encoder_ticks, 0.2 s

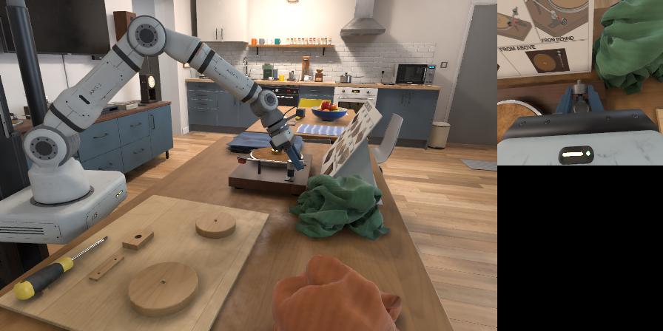R joints -14 40 85 -31 28 51, 771 123 91, 53 -12 -84, -21 -98 0, 27. Torso joints 405. Base. Camera 649 -790 401, -4 94 -33, 100 5 2
1886,2500,3016,1692,2372,2624,27,405,0,0,2048

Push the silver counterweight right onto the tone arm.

1886,2496,3023,1690,2370,2627,0,405,0,0,2048
